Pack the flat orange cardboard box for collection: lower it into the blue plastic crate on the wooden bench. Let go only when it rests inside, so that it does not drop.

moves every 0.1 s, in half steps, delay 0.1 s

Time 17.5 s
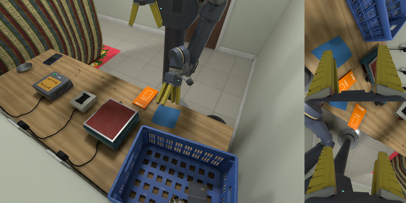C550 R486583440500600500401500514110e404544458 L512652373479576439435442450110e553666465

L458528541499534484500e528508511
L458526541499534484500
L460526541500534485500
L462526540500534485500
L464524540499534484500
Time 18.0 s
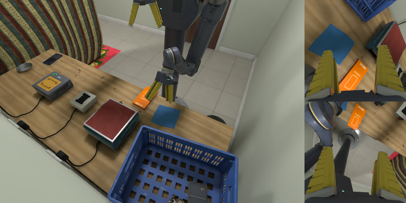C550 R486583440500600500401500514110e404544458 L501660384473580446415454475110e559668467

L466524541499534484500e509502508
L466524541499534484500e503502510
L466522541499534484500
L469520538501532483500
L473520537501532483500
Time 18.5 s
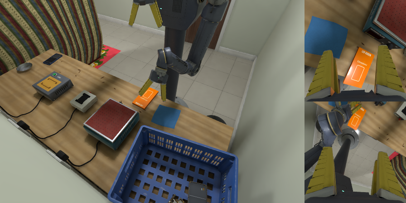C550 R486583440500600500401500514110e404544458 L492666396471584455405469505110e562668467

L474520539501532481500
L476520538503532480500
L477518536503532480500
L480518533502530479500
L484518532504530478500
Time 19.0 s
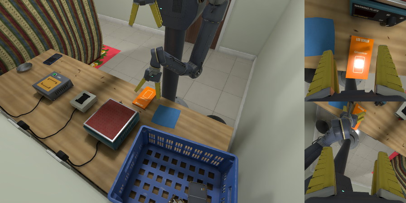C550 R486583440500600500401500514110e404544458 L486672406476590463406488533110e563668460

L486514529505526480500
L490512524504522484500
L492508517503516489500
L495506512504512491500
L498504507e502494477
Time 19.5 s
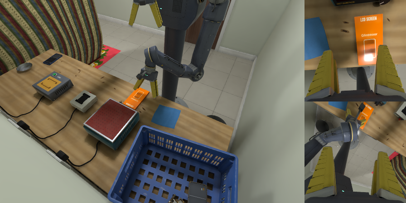C550 R486583440500600500401500514110e404544458 L483675412483594469414500550110e563665450

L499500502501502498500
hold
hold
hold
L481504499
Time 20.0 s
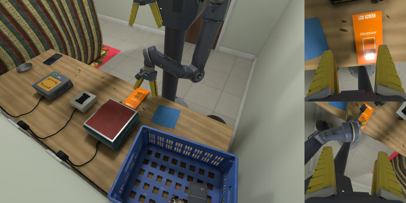C550 R486583440500600500401500514110e404544458 L483675412483594470414501551110e563665448

L462506497
L451506498500498500500
L451508496
L453516497
L460524497
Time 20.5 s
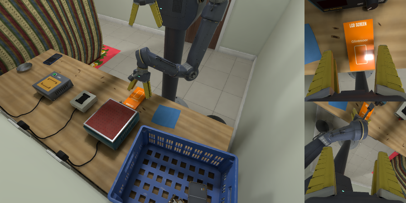C550 R486583440500600500401500514110e404544458 L471677411484594470414501550110e552664452

L479530498
L494530500499498502500
L500524500
L501516502
L500508500
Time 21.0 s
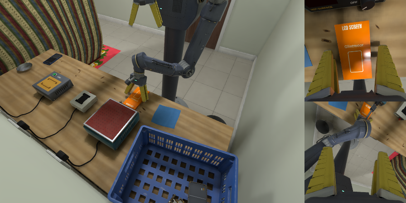C550 R486583440500600500401500514110e404544458 L468684411483594470413501550110e550665459

hold
hold
L502500499500500500469
hold
hold
hold
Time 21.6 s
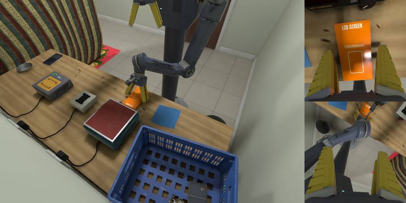C550 R486583440500600500401500514110e404544458 L468685411483594470413501550100e550665459

hold
hold
hold
hold
hold
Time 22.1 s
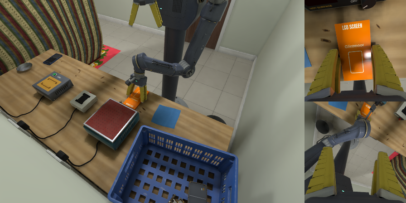C550 R486583440500600500401500514110e404544458 L468685411483594470413501550087e550665459

hold
L498480501
L498456501e495490462
L500442500
L502438499
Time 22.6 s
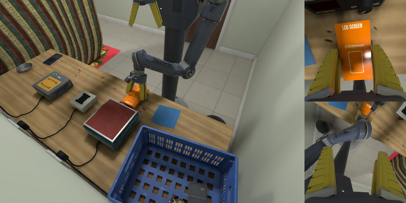C550 R486583440500600500401500514110e404544458 L468677411483594469413501550087e549663453

L500440500
L498446501
L499462498
L499480498
hold
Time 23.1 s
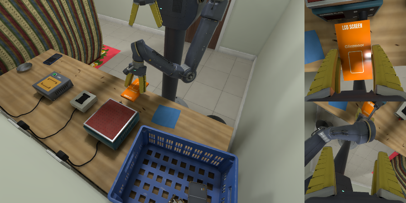C550 R486583440500600500401500514110e404544458 L468665411483594470413501550087e548658439

L500498500
hold
hold
L515484487e522480441
L533466472e547450376
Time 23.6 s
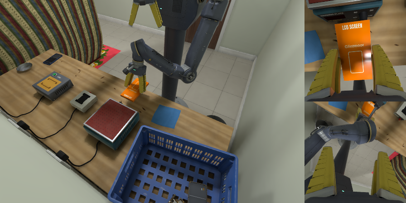C550 R486583440500600500401500514110e404544458 L469663410484594469413501549087e550656434

L546452449502498499500e556430357
L547444434502496499500e551428377
L546444422502496499500e543436406
L542446415502496499500e538446429
L534450411502496499500e533450440
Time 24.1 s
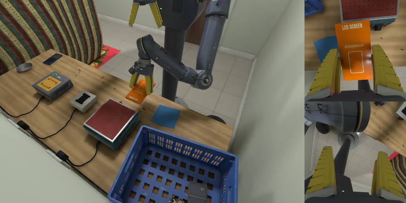C550 R486583440500600500401500514110e404544458 L481649392484594469412501547087e563640404

L532452409500496500500e527454450
L529454408498496501500e522464462
L527458407498496501500
L524462405500496500500
L524464405500496500500
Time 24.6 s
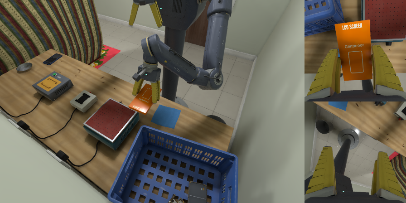C550 R486583440500600500401500514110e404544458 L488637366485594470410500544087e568630394

L523464402498496499500
L521468402498496499500
L519472401498496501500
L518476399498496501500
L518480399496496501500
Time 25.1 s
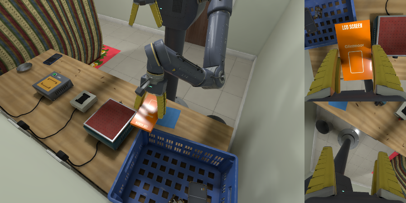C550 R486583440500600500401500514110e404544458 L494629339487594470409500541087e565622388

L518486399496496501500
L518494397496494499500
L515502396e442482500
L512516399496496499500e426486509
L512534405496496499500e425486514
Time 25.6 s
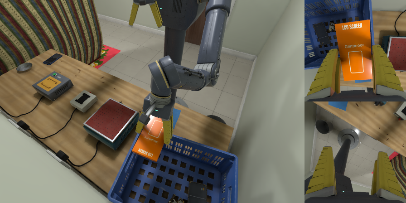C550 R486583440500600500401500514110e404544458 L498629310488594469407500537087e552616387

L511560424496494499500e440492515
L507580444e459502516
L503594468e462518526
L500604487498498499500
L500610500
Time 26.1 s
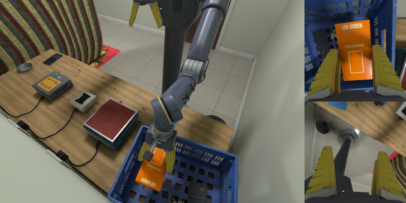C550 R486583440500600500401500514110e404544458 L500651297488594469406500535087e540616392

L501606502
L501596502
L500580500e484514517
L501566502e484510515
L499552502e492506509
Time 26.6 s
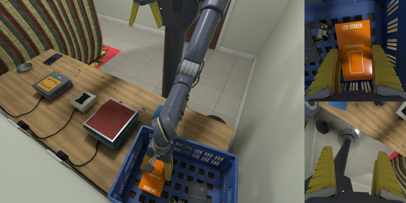C550 R486583440500600500401500514110e404544458 L500675297488594468406500534087e537620396

L501538502
L500526500
L500516500
L498510501
L499506502
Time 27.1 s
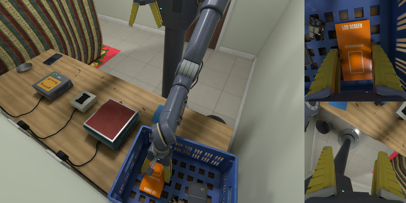C550 R486583440500600500401500514110e404544458 L500681297489594468406501534087e537620396

hold
L500502500
hold
hold
L500502500500500500522
hold
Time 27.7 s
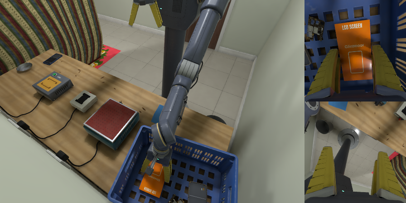C550 R486583440500600500401500514110e404544458 L500682297489594468406501534087e537620397

hold
hold
hold
hold
L500498500
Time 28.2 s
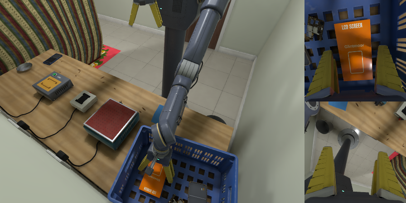C550 R486583440500600500401500514110e404544458 L500682297489594468406501534110e537620397

L500486500
L500470500
L500446500
L500424500
L499406498
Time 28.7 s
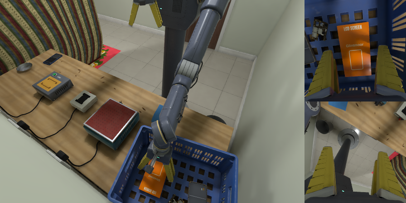C550 R486583440500600500401500514110e404544458 L500673297489594467406501534110e536621397

L499398498e504482484
L500394500e506476479
L500394500e505468476
L499392498e504460472
L499398498e504458472
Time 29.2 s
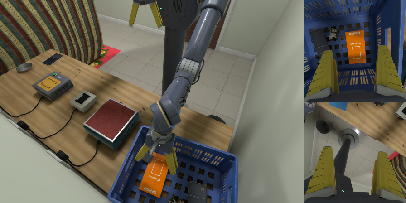C550 R486583440500600500401500514110e404544458 L500645297489594467406501534110e537614392

L499414498
L500438500
L500466500
hold
hold
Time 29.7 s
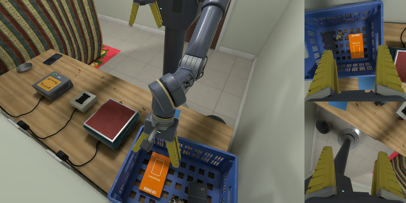C550 R486583440500600500401500514110e404544458 L500627297489594467406501534110e538608388

hold
hold
hold
hold
hold
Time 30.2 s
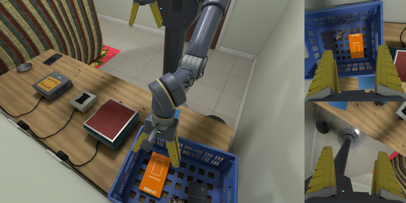C550 R486583440500600500401500514110e404544458 L500628297489594468406501534110e538608388

hold
hold
hold
hold
hold
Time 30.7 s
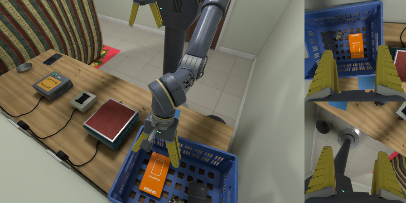C550 R486583440500600500401500514110e404544458 L500628297489594468406501534110e538608388

done
